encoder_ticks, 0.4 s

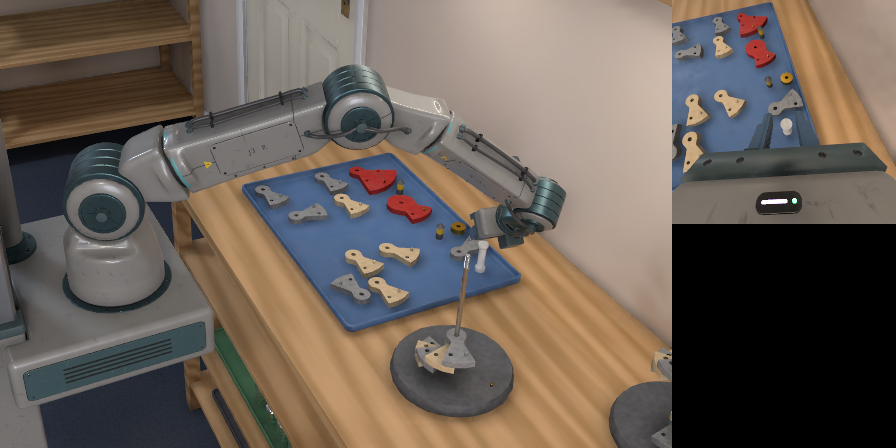R joints 22 64 3 63 45 69 58, 710 -71 95, 13 70 -71, 98 -19 0, 32. Torso joints 555. Base. Camera -186 -1152 1024, 40 73 -56, 89 -46 3
2294,2781,2084,2765,2563,2833,2703,32,555,0,0,2048

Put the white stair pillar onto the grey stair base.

2294,2789,2084,2758,2562,2831,2701,32,555,0,0,2048
